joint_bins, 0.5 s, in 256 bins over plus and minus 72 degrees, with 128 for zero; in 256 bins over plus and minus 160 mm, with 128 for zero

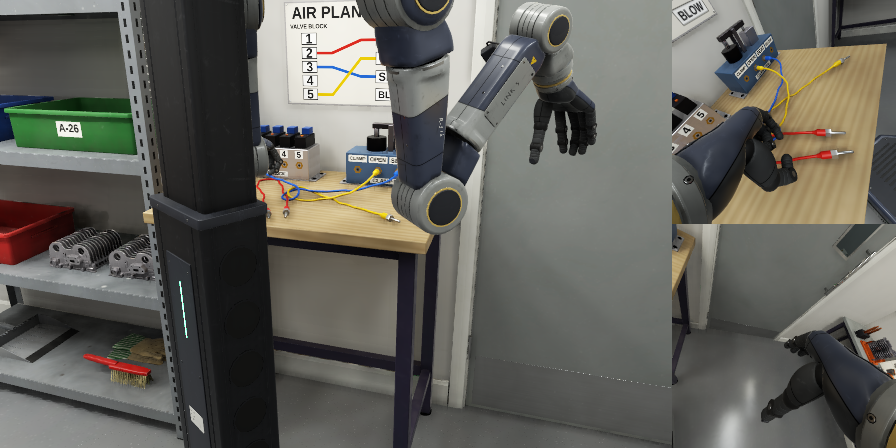R joints 9 16 10 126 9 -106 -14, 417 -267 1071, 0 0 -100, 100 0 0, 96, tips 15 -12 123, 21 106 124, 4 106 125, -13 107 122, -28 104 102. L joints 64 12 10 91 38 -112 -70, 270 427 920, -9 -28 -96, -97 24 2, 14, tips 17 -26 106, 17 -68 108, 6 -44 74, -10 -40 66, -22 -39 60. Torso joints 707. Base. Camera -486 -710 1276, 62 70 -34, 75 -67 -1

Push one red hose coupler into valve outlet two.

128 128 128 128 128 128 128 255 128 128 128 128 128 128 128 128 128 128 128 128 128 128 128 142 126 107 118 128 124 105 37 128 128 128 128 128 128 128 128 128 128 128 128 128 128 128 128 128 128 128
